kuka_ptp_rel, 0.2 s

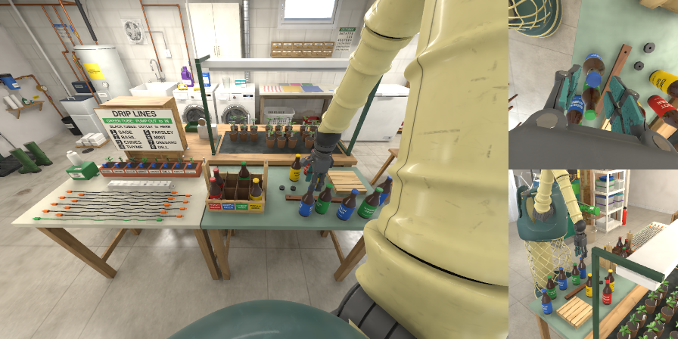R joints 158 15 -30 126 -2 -27 87, 502 -508 1009, 0 0 -100, 88 -47 0, 50. Torso joints 655. Base. Camera 128 -39 1515, 70 -34 -62, -44 -90 0

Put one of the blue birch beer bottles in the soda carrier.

PTP_REL {A1 -0.43, A2 0.23, A3 0.09, A4 -0.05, A5 0.03, A6 0.40, A7 -0.03}
